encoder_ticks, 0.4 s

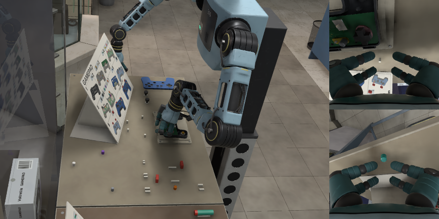R joints 60 64 -106 81 98 -38 -151, 424 -363 15, 9 23 -97, -94 33 0, 22, tips 19 -19 109, 19 19 109, -19 19 109, -19 -19 109. L joints 9 39 -77 124 -1 -83 -16, 249 83 46, 32 -3 -95, 11 99 1, 30, tips 19 23 109, 19 -24 110, -19 -23 110, -19 23 109. Torso joints 891. Base. Camera 520 1326 1069, -18 -79 -58, -98 13 12
2736,2776,846,2970,3167,1615,330,22,19,-19,109,19,19,109,-19,19,109,-19,-19,109,2149,2491,1171,3464,2036,1105,1869,30,19,23,109,19,-24,110,-19,-23,110,-19,23,109,891,0,0,2048

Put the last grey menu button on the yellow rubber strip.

2736,2777,846,2971,3167,1615,330,22,19,-19,109,19,20,109,-19,19,109,-19,-19,110,2270,2675,1242,3434,2329,1292,1588,19,19,19,108,19,-19,108,-19,-18,108,-19,17,108,891,0,0,2048
